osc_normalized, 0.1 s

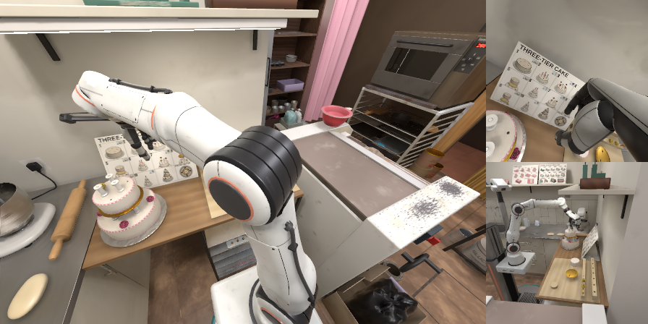R 628 300 1207, 0 1 -100, 99 -16 0, 25, tips 21 34 176, 21 99 178, 9 61 105, -14 57 93, -30 56 85. Base. Camera 20 128 1599, 70 -26 -66, -35 -94 0

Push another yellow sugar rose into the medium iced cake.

[0.035, -0.143, -0.038, -0.008, 0.000, 0.027, 0.63, 0.000, 0.000, 0.000, 0.000, 0.000, 0.000, 0.000, 0.000, 0.000, 0.000, 0.000, 0.000, 0.000, 0.000, 0.000, 0.000, 0.000, 0.000]
